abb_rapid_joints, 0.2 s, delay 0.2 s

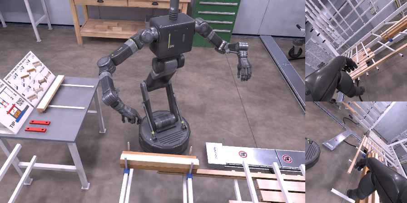R joints 24 68 -19 71 104 -78 -75, 414 -499 250, 0 0 -100, 50 87 0, 70, tips 15 4 124, 24 89 125, 7 89 125, -10 40 66, -22 40 59. L joints 1 48 12 123 63 -63 -6, 434 312 349, 31 -14 -94, -84 42 -34, 60, tips 15 -9 124, 21 -84 125, 4 -84 125, -12 -85 122, -27 -87 109. Torso joints 388. Base. Camera 1323 -825 1261, -67 34 -66, 44 90 2
T_ROB_R: MoveAbsJ [23.9,67.6,-19.1,70.9,104.4,-77.9,-74.9], vmax, fine, tool0;
T_ROB_R: g_MoveTo 69.9;
T_ROB_R: Set_thumb [15.2,4.0,124.2];
T_ROB_R: Set_index [24.0,88.9,124.8];
T_ROB_R: Set_middle [6.7,89.0,125.0];
T_ROB_R: Set_ring [-10.1,40.3,66.1];
T_ROB_R: Set_little [-21.9,39.6,59.4];
T_ROB_L: MoveAbsJ [0.8,48.4,11.9,122.9,62.8,-63.2,-6.5], vmax, fine, tool0;
T_ROB_L: g_MoveTo 59.6;
T_ROB_L: Set_thumb [15.1,-9.4,124.3];
T_ROB_L: Set_index [20.7,-83.9,125.5];
T_ROB_L: Set_middle [4.1,-84.0,125.0];
T_ROB_L: Set_ring [-12.4,-84.7,121.7];
T_ROB_L: Set_little [-27.3,-87.0,109.4];
Set_torso [388.5];
Set_base [0.0,0.0,0.0];

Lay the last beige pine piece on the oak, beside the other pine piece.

T_ROB_R: g_MoveTo 70.3;
T_ROB_R: Set_thumb [15.2,3.8,124.2];
T_ROB_R: Set_index [24.0,88.5,124.7];
T_ROB_R: Set_middle [6.7,89.2,125.0];
T_ROB_R: Set_ring [-10.1,40.4,65.5];
T_ROB_R: Set_little [-21.7,39.6,59.5];
Set_base [-92.6,-12.9,-0.1];
